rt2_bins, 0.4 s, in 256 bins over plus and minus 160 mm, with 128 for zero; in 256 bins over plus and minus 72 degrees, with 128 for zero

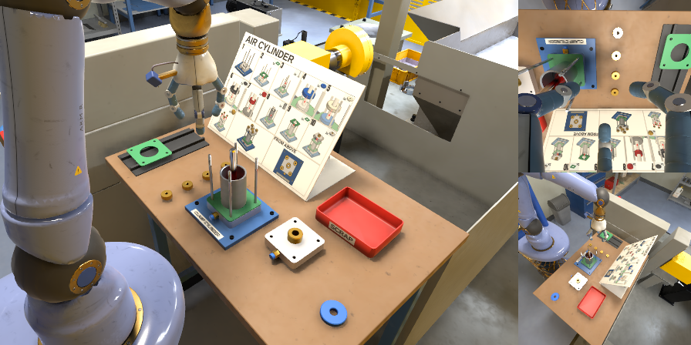R 433 166 214, 0 1 -100, 58 81 1, 70, tips 0 -43 147, 37 21 146, -37 22 146. Base. Camera 1 -407 646, 57 52 -64, 69 -72 3

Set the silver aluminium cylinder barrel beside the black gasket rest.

0 130 82 130 128 128 128 129 128 128 128 128 128 128 128 128 128 128 128 128
